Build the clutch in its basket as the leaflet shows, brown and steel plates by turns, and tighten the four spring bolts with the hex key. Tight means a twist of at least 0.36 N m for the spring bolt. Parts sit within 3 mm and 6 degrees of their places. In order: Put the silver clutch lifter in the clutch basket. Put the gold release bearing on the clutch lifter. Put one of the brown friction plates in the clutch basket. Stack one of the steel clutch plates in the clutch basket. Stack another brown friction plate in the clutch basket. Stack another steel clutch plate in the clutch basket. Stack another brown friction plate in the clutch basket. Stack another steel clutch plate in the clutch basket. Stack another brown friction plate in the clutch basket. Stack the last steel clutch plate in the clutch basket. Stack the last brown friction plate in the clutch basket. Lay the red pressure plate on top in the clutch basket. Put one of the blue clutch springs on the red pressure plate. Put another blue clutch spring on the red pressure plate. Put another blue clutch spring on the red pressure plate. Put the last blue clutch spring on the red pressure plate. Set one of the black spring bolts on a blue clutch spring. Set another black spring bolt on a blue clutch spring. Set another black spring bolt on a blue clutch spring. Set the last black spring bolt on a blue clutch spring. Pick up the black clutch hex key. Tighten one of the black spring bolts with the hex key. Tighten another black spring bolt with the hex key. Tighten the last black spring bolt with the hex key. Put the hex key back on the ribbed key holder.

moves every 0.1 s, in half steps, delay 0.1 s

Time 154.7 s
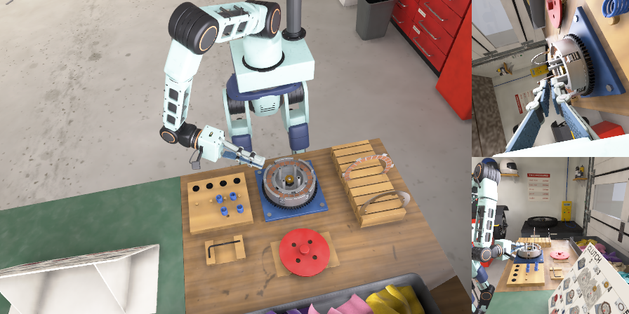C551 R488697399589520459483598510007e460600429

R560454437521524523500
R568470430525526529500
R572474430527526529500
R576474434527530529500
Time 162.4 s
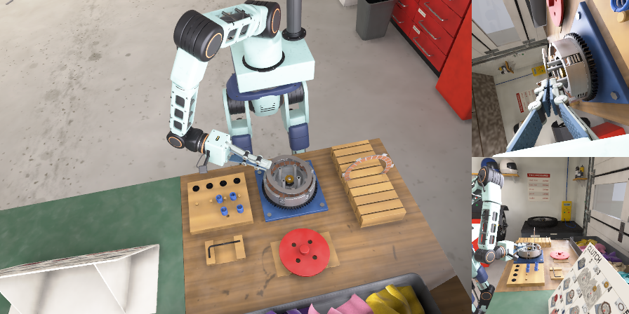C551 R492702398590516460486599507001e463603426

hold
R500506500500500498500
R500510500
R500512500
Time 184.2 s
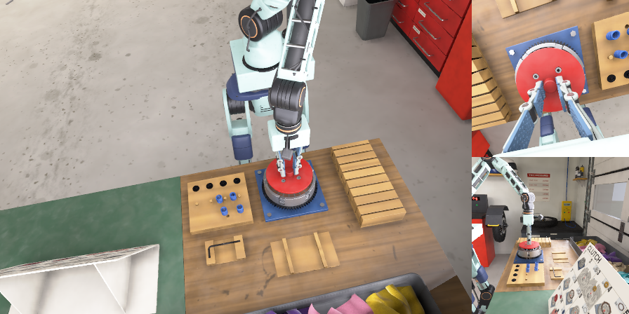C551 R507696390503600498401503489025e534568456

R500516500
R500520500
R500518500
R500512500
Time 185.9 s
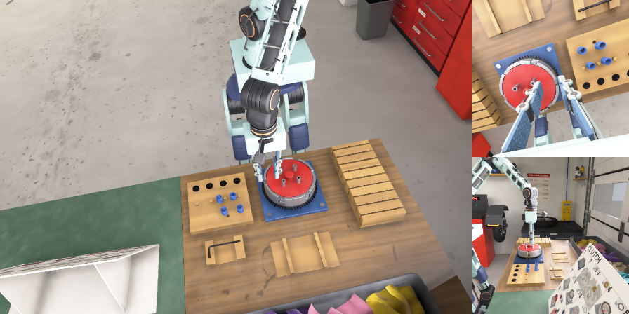C551 R489689381503600498400503493033e526570449

R419544462e461544439
R449564475498502502500e473544449
R476562487498502502500e487534464
R492550496
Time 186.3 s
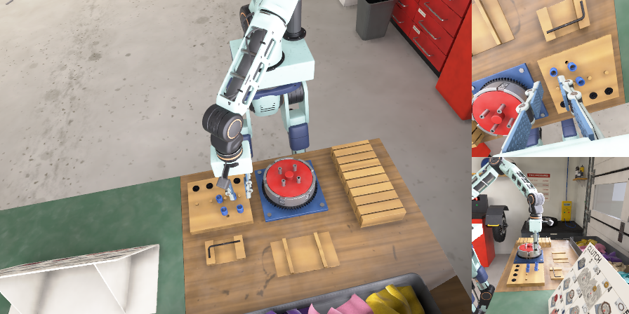C551 R470698373503600498400503496033e517580435

R500534498
R500522500
hold
hold
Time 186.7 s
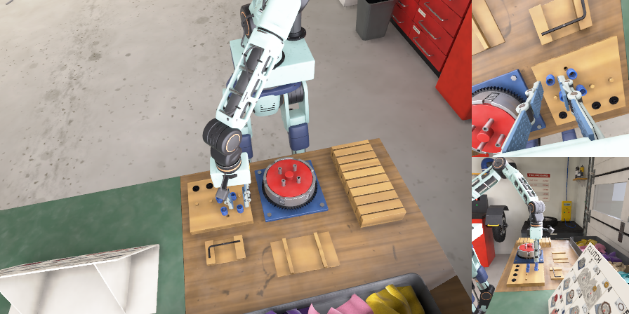C551 R469707372503600498400503496033e516584431

hold
hold
R500510500
R500520502
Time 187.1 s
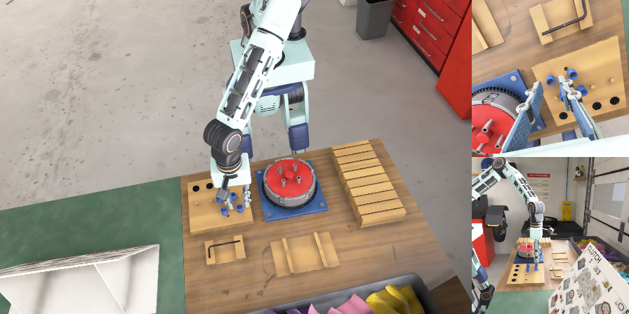C551 R469707372503600497400503496033e516584431

R500526502
R500524500
R500518500
R500510500
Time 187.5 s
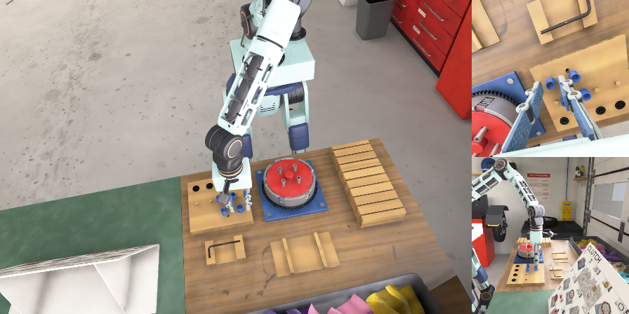C551 R469712372503600498400503496033e516586429

hold
R500500500
R500500500500500500478
hold
hold
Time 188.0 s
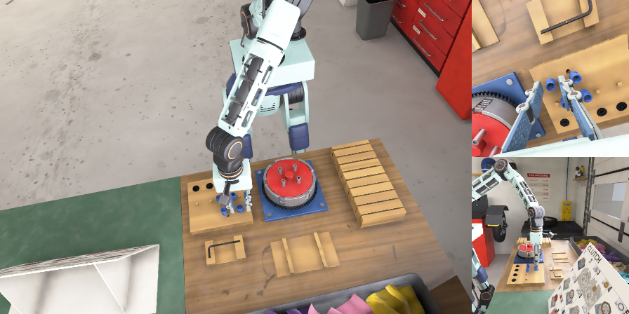C551 R469713372503600498400503496033e515587429

hold
hold
hold
R500496500
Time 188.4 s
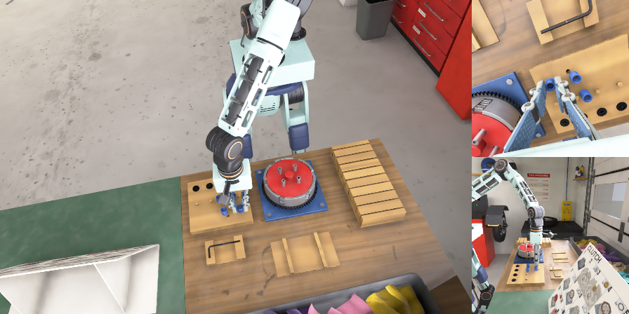C551 R469713372503600498400503496018e515587429

R500478500
R502456502
R512430506500506500500e517466532
R524414513500512500500e527456545
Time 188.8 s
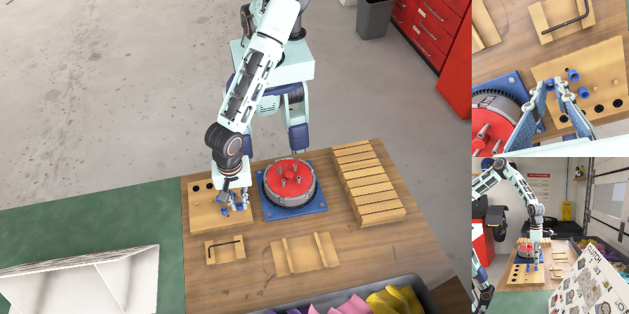C551 R469708372503600497400503496018e516584431

R532422519502514500500e527458547
R536440519502516500500e525468543
R528464515502512500500e519480530
R518478510502508498500e512488518
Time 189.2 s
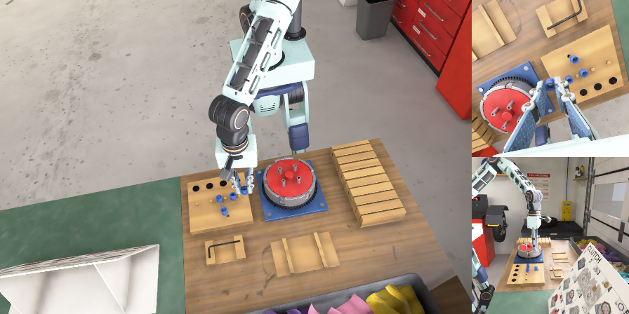C551 R475692376502600497400503507018e522575441

R508490506
hold
hold
hold
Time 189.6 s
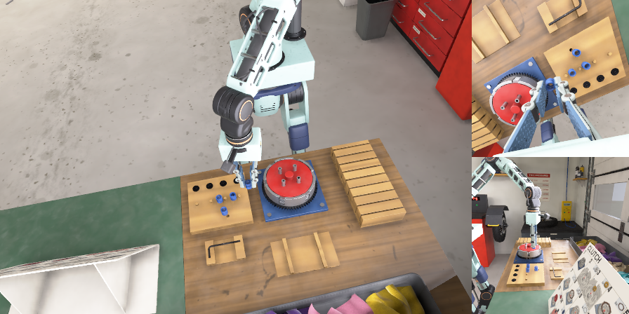C551 R477689378503600497401503510018e523573444

R516498508500508500500
R536498521500516500500
R563494536500528502500
R585494548500538502500
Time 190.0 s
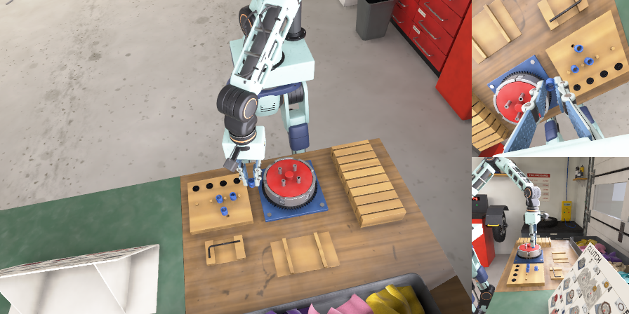C551 R481688380503600497401503516018e525572446

R597492554500544500500e556480565
R599494556500546500500
R585496548502540500500
R571500540502534498500
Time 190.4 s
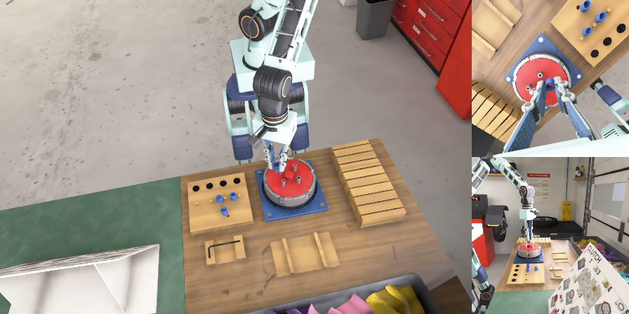C551 R500687393501600495411503546018e537567460

R545512525502522498500
R522526513502510500500
R508528504
R502518500
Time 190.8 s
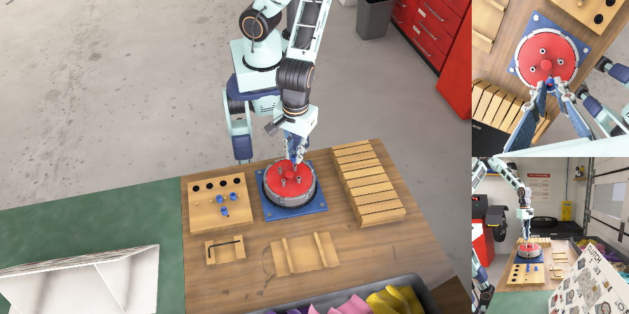C551 R511690400500600496421502561018e542567466

R498508500
R498502500
hold
hold
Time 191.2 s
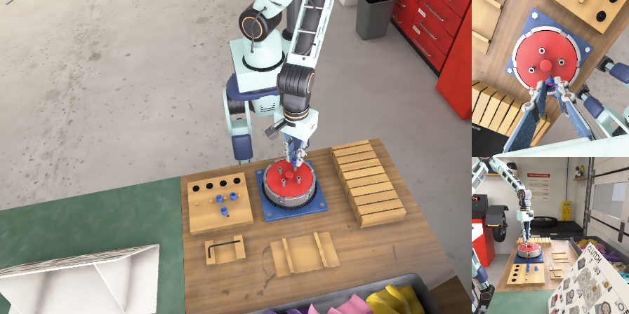C551 R511692400500600497421502561018e542568465

R502504500
R500508498
R500510500500502498500
R500510500
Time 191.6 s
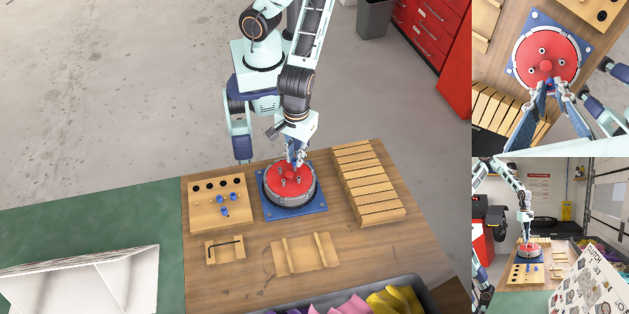C551 R511693400500600497421502561018e543568464

R500508500498500500500
R500506500
hold
hold
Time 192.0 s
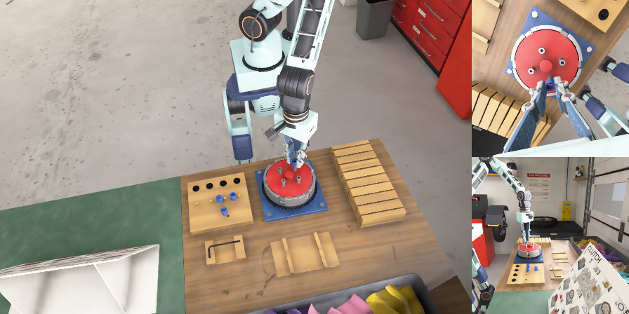C551 R511694400501600496421503561018e543569464

R500504498
R498502498
hold
R496504498500500500500
R498504498
